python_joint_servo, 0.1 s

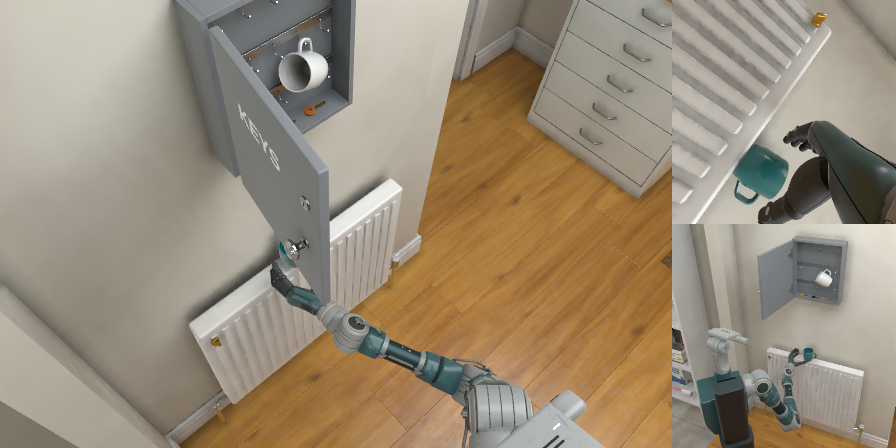R joints -10 23 24 105 -38 -29 -29, 471 -571 790, 20 -98 1, 98 20 1, 93, tips 15 -6 124, 21 100 125, 4 104 125, -13 104 122, -28 102 104. Torso joints 550. Camera 329 124 2089, 4 -54 -84, -100 -7 0
arm.servo_j([-0.166, 0.409, 0.420, 1.839, -0.663, -0.508, -0.512])
arm.gripper.move(0.093)
arm.move_thumb(0.015, -0.006, 0.124)
arm.move_index(0.021, 0.100, 0.125)
arm.move_middle(0.004, 0.104, 0.125)
arm.move_ring(-0.013, 0.104, 0.122)
arm.move_little(-0.028, 0.102, 0.104)
torso.move(0.550)

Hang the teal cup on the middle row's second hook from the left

arm.servo_j([-0.129, 0.466, 0.435, 1.730, -0.635, -0.440, -0.491])
arm.gripper.move(0.084)
arm.move_thumb(0.015, 0.000, 0.124)
arm.move_index(0.021, 0.095, 0.125)
arm.move_middle(0.004, 0.099, 0.125)
arm.move_ring(-0.013, 0.101, 0.121)
arm.move_little(-0.028, 0.101, 0.104)
